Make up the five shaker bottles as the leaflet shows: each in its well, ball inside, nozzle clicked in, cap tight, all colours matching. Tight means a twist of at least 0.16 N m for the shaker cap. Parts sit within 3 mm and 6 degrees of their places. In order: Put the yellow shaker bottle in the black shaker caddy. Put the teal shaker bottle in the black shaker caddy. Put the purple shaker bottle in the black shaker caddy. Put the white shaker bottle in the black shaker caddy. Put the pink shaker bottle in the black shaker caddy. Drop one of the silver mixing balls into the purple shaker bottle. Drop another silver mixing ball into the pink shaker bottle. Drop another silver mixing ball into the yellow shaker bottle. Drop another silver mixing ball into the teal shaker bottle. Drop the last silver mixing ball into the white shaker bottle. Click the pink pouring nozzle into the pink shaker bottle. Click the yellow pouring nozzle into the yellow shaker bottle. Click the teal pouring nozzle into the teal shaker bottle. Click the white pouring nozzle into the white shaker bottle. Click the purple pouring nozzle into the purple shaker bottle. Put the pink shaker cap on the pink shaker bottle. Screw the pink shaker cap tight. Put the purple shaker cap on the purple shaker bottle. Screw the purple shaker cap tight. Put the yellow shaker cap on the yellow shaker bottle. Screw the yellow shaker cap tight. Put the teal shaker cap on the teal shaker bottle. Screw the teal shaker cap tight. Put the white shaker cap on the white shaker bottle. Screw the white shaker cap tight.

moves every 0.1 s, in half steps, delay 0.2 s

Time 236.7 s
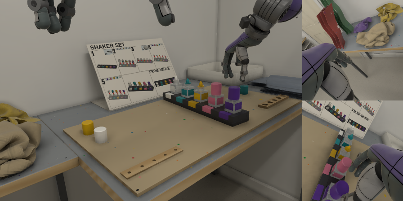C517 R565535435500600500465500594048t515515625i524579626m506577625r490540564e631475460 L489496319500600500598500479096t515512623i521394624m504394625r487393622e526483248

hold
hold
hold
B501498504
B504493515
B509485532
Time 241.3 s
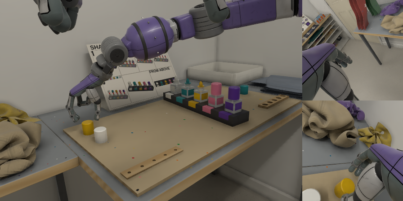C517 R446562422500600501400500507048t515515624i524578626m506578625r490540566e542496437 L498496301500600500599500514096t515512623i521394624m504394625r487393622e557483247

R499526503t500503500i500497500m500497500
R498520501t500509500i500491500m500492500
R499510503t500512500i500487500m500488500
R500504500t500511500i500488500m500488500
R500500500t500503500i500494500m500495500
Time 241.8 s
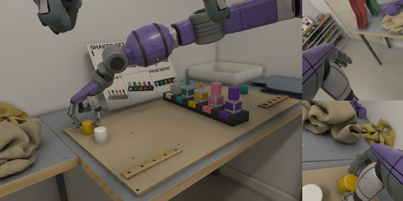C517 R446568423500600500400500507033t515522624i524570626m506571625r490540566e542500434 L498496301500600499599500514096t515512623i521394624m504394625r487393622e557483247

Rt500503499i499497499m500499499
Rt501511497i499495498m500497498r500500498
R503498501t502519495i498492497m500493497r500500497
R512482505t502520495i498490497m500492497
R528464511i498489497m500491497r500500497
R557456525r500500497
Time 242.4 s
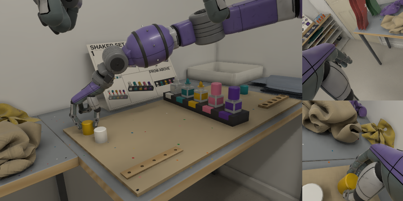C517 R446568423500600500400500507029t515524624i524568626m506568625r490540564e542500434 L498496301500600500599500514096t515512623i521394624m504394625r487393622e557483247

R582460535
R597466546r500500497
R597470548
R599470547
R601472541r500501498
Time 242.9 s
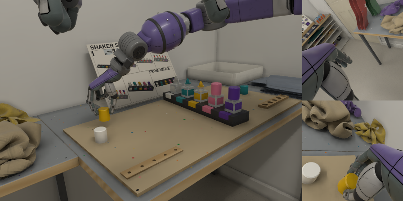C517 R464558431499600501400499507028t515524624i524567625m506567625r490541559e556488463 L498496301500600500599500514096t515512623i521394624m504394625r487393622e558483247

R604474542
R602474543
R598474545r500501499e594480554
R599474547
R603472549
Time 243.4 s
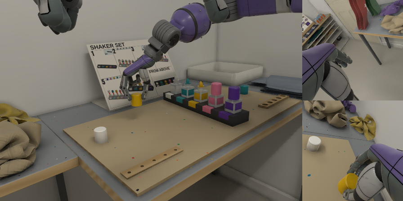C517 R488552441499600501400499507028t515524624i524567625m506567625r490541557e575484478 L498496301500600500599500514096t515512623i521394624m504394625r487393622e558483247

R603470549498500496500
R604468551
R602470552
R604472551
R605472550
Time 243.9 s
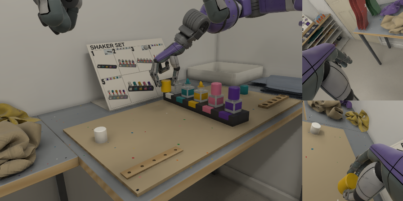C517 R516543455499600500400499507028t515524624i524567625m506567625r490542556e610482489 L498496301500600500599500514096t515512623i521394624m504394625r487393622e558483247

R597478548
R586484542e608524475
R562500530
R540512518
R517514507
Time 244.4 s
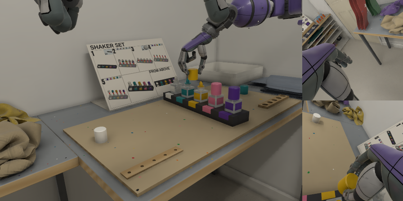C517 R541538466499600500400499507028t515524624i524567625m506567625r490542556e639487485 L498496301500600500599500514096t515512623i521394624m504394625r487393622e557483247

hold
R501500502
hold
R500500500
R501508497
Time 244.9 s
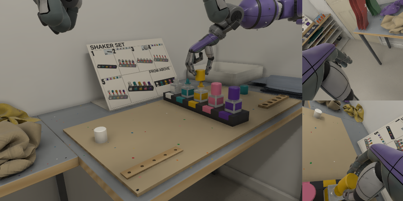C517 R544540468500600500400500507028t515524624i524567625m506567625r490542556e641488484 L498496301500600500599500514096t515512623i521394624m504394625r487393622e557483247

R504518496
R505528497
R502534499500504500500
R502528499499538498500
R500514500499578498500
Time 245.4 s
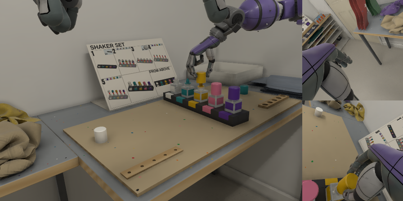C517 R545544467500600500400500507028t515524624i524567625m506567625r490542556e641488484 L498496301500600500599500514096t515512623i521394624m504394625r487393622e557483247

R500504500502602499500
R497502499503604501500
R498502501503608501500
R500504500502608499500
R500504500502608499500
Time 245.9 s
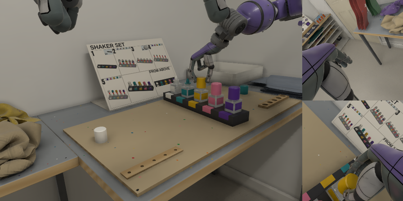C517 R545547467500600499430501572028t515524624i524567625m506567625r490542556e624485488 L498496301500600499599500514096t515512623i521394624m504394625r487393622e557483247

R500504500501608497500
R501502502501608497500
R501502502501608497500
R502504499501606497500
R502504499499606498500
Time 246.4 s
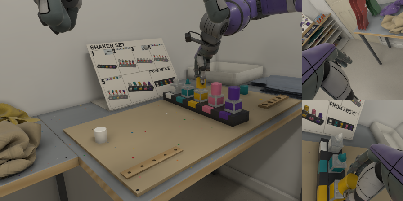C517 R545547467499600500518501598028t514524624i524567625m506567625r490542556e596484487 L498496301500600499599500514096t515512623i521394624m504394625r487393622e557483247

R502502499499608498500
R500502500499606498500
R500502500499606498500
R500502500499608498500
R500504500497608499500
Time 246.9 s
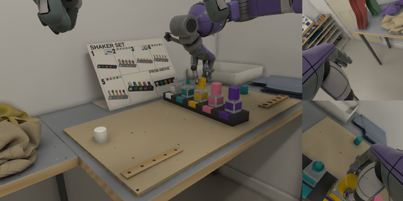C517 R545547467499600500586500551028t514524624i524567625m506567625r490542556e587485484 L498496301500600499599500514096t515512623i521394624m504394625r487393622e557483247

R500502500498606501500
R500502500498608501500
R500502500498608501500
R500502500498608501500t504520495i499490498r500501499
R500502500498606501500
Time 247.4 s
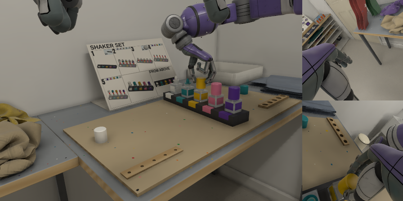C517 R545547467500600501587500451028t514524624i524567625m506567625r490542556e592487485 L498496301500600500599500514096t515512623i521394624m504394625r487393622e557483247

R501502502498610501500
R501502502498608501500
R501502502498608501500
R501502502498608501500
R501502502498608501500t504519495
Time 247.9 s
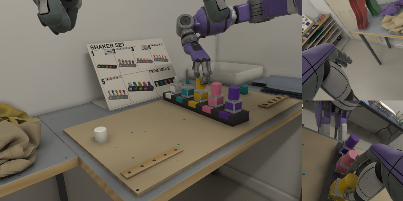C517 R545548467501600501511501401028t514525624i525567626m506567625r490543555e612487489 L498496301500600500599500514096t515512623i521394624m504394625r487393622e558483247

R501502502501610502500t502509498i499495499m500496499
R501502502501610502500t499500500i499500500m500500501
R501500502499584503500t500499500i500501500m500501500
R501500502497544504500t500498500i500502500m500501500
R500502500499512503500t501498500i500502500m500502499
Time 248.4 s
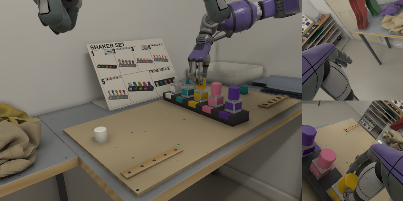C517 R545548467501600500426501433030t514523624i524568626m506569626r490543555e633482487 L498496301500600500599500514096t515512623i521394624m504394625r487393622e557483247

Rt501497500i500503500m500503500
Rt501493500i500509500m500509500r500498504
Rt501495500i499507499m500507500r500499505
Rm500504500r500499505
Rr500499506
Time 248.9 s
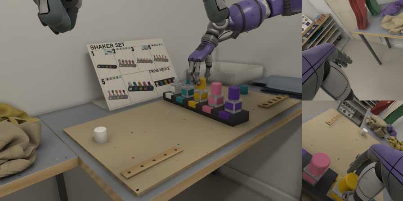C517 R545548467500600500419500441042t515518624i525575626m506575625r490542557e634482486 L498496301500600499599500514096t515512623i521394624m504394625r487393622e557483247

R498500501500476500500r500499505
R501500502500434500500r500499504
R498500501500402500500
R498500501500388500500
R498500501500386500500
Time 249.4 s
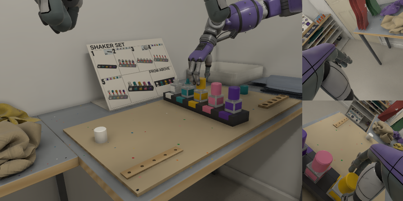C517 R545548467500600500439500420046t515516624i524577625m506577625r490541565e626484488 L498496301500600500599500514096t515512623i521394624m504394625r487393622e557483247

R500500500499388498500e397518500
R500500500501386497500
R498498501502388499500
R499500498502390499500
R499500498502388499500
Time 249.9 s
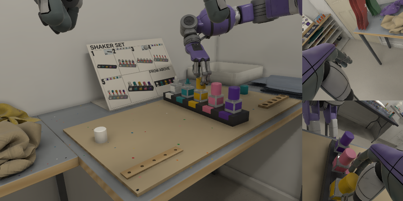C517 R545548467499600499535500406046t515516624i524577625m506577625r490540566e602489487 L498496301500600499599500514096t515512623i521394624m504394625r487393622e557483247

R500502500502386499500e438500484
R498500501502386499500e448484486
R498498501504390500500e461464488
R500498500503388501500e471448490
R502500499502390499500e480446492
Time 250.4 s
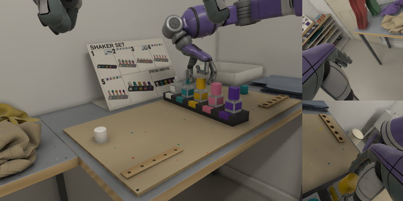C517 R545548467500600499598500479046t515516624i524577625m506577625r490540566e588486484 L498496301500600499599500514096t515512623i521394624m504394625r487393622e557483247

R500500500502388499500
R500500500502388499500e511482504
R500500500500388500500
R502500499500388500500
R502500499500388500500
